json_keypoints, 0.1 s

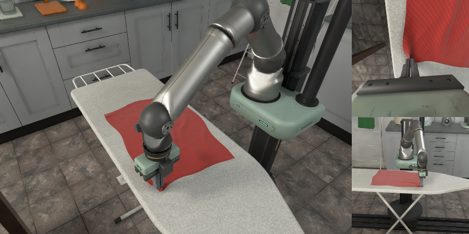R 650 159 906, 3 1 -100, -99 -12 -3, 2. Base. Camera 852 530 1491, -44 -63 -64, -82 57 1
{"arm": {"points": [645.7, 157.5, 1026.3, 660.7, 160.0, 906.8, 638.6, 157.5, 906.0]}, "base": [0.0, 0.0, 0.000]}

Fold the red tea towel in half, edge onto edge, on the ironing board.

{"arm": {"points": [617.7, 143.6, 1056.7, 639.3, 150.8, 938.4, 618.8, 147.2, 936.3]}, "base": [0.0, -0.1, 0.000]}
